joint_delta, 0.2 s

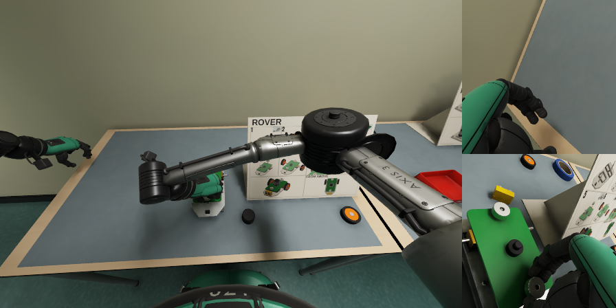R joints 85 -1 -101 100 62 -113 151, 355 65 899, -1 0 -100, 64 -77 -1, 24, tips 14 26 125, 24 64 125, 5 65 125, -10 43 56, -22 42 51. L joints 83 74 -103 60 124 -31 -64, 541 593 870, 13 26 -96, -90 44 0, 37, tips 15 -21 124, 23 -72 125, 7 -72 125, -10 -40 66, -22 -39 59. Torso joints 287. Base. Head -2 42. Camera 118 -2 1342, 68 -2 -73, -3 -100 0

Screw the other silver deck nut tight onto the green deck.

R552565453621408621309504t500498499i500503500m500503500r500499500l500500500 L501501499502497500503501t500501499i500500500m500500500r500500500l500500500 B500500500
